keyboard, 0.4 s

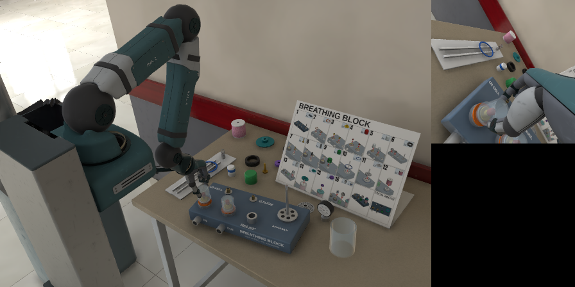R -145 880 1100, 16 98 -7, 43 0 90, 22, tips 15 20 124, 15 70 126, 6 44 67. Base. Camera 996, -6 54 84, 99 12 0

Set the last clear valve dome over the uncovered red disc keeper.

> f4 x15
